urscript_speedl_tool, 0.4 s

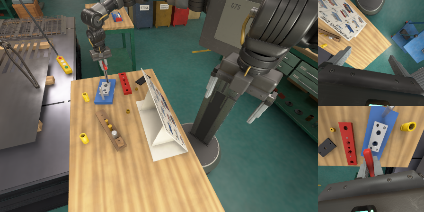R -307 613 834, 1 100 0, -84 1 -55, 15. L 201 295 270, 0 100 0, 75 0 -67, 110. Base. Camera 1635, 5 76 65, 100 -6 0

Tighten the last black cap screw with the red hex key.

speedl(in_tool([0.000, 0.000, 0.005, 0.00, 0.00, 0.85]), a=5) # right
rq_move(255) # right
speedl(in_tool([0.000, 0.000, 0.000, 0.00, 0.00, 0.00]), a=5) # left
rq_move(0) # left
set_base([0.000, 0.000, 0.000])
